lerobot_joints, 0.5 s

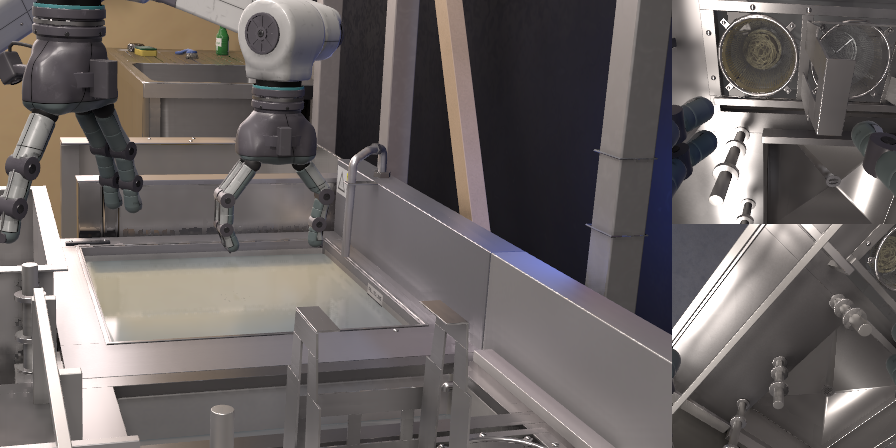R joints 113 0 -65 79 93 -116 -9, 585 86 1079, 0 0 -100, 0 100 0, 126, tips 0 -75 146, 12 74 147, -12 74 147. L joints -10 131 12 87 -51 76 50, 589 434 985, 1 -2 -100, 71 70 0, 85, tips 0 52 146, 12 -51 147, -12 -50 147. Torso joints 147. Camera 1203 -628 1302, -43 87 -24, 89 46 5
{"right_j1.pos": 112.5, "right_j2.pos": 0.2, "right_j3.pos": -65.4, "right_j4.pos": 78.6, "right_j5.pos": 92.9, "right_j6.pos": -115.6, "right_j7.pos": -9.4, "right_grip.pos": 100, "right_thumb_x.pos": 0.0, "right_thumb_y.pos": -74.9, "right_thumb_z.pos": 145.6, "right_index_x.pos": 11.5, "right_index_y.pos": 73.6, "right_index_z.pos": 146.7, "right_middle_x.pos": -11.5, "right_middle_y.pos": 73.6, "right_middle_z.pos": 146.7, "left_j1.pos": -10.1, "left_j2.pos": 130.6, "left_j3.pos": 12.4, "left_j4.pos": 86.6, "left_j5.pos": -50.8, "left_j6.pos": 75.6, "left_j7.pos": 49.7, "left_grip.pos": 67, "left_thumb_x.pos": 0.0, "left_thumb_y.pos": 51.6, "left_thumb_z.pos": 145.7, "left_index_x.pos": 11.5, "left_index_y.pos": -50.6, "left_index_z.pos": 146.8, "left_middle_x.pos": -11.5, "left_middle_y.pos": -50.5, "left_middle_z.pos": 146.7, "t1.pos": 147.2}

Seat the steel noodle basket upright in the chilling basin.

{"right_j1.pos": 112.6, "right_j2.pos": 0.2, "right_j3.pos": -65.4, "right_j4.pos": 78.5, "right_j5.pos": 92.9, "right_j6.pos": -115.6, "right_j7.pos": -9.5, "right_grip.pos": 100, "right_thumb_x.pos": 0.0, "right_thumb_y.pos": -74.9, "right_thumb_z.pos": 145.6, "right_index_x.pos": 11.5, "right_index_y.pos": 73.6, "right_index_z.pos": 146.8, "right_middle_x.pos": -11.5, "right_middle_y.pos": 73.6, "right_middle_z.pos": 146.8, "left_j1.pos": -4.1, "left_j2.pos": 129.1, "left_j3.pos": 10.5, "left_j4.pos": 91.5, "left_j5.pos": -51.8, "left_j6.pos": 78.0, "left_j7.pos": 52.2, "left_grip.pos": 100, "left_thumb_x.pos": 0.0, "left_thumb_y.pos": 74.7, "left_thumb_z.pos": 145.8, "left_index_x.pos": 11.5, "left_index_y.pos": -74.1, "left_index_z.pos": 147.0, "left_middle_x.pos": -11.5, "left_middle_y.pos": -73.7, "left_middle_z.pos": 146.9, "t1.pos": 147.1}
